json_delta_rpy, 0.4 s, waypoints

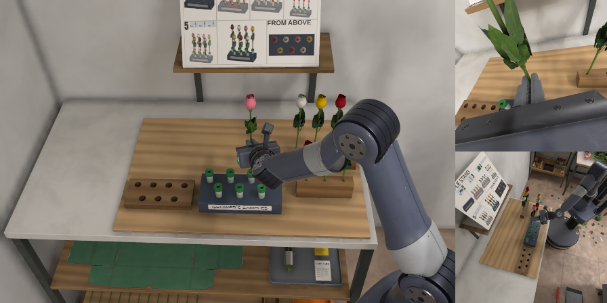R 654 -29 1024, 78 -43 -44, -48 -88 0, 4. Base. Camera -80 624 2014, 55 -42 -72, -65 -76 -5

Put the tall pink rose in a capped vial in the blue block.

{"arm": {"position": {"x": -0.1, "y": -0.1, "z": -12.4}, "grip": 0.00}, "base": {"forward": -0.1, "left": -0.2, "turn_left": 0.0}}
